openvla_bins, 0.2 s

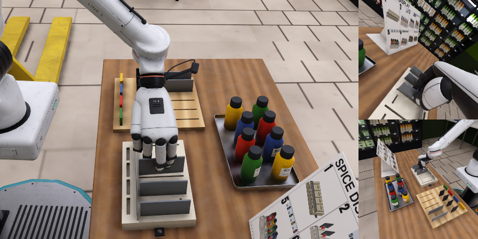R -45 105 964, -7 78 62, 17 62 -77, 0, tips 21 55 176, 35 75 178, 9 74 177, -15 60 80, -31 60 72. Base. Camera 1644, 6 -76 -65

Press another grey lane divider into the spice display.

128 131 130 128 128 128 0 128 128 128 128 128 128 128 128 128 128 128 128 128 128 128 128 128 128
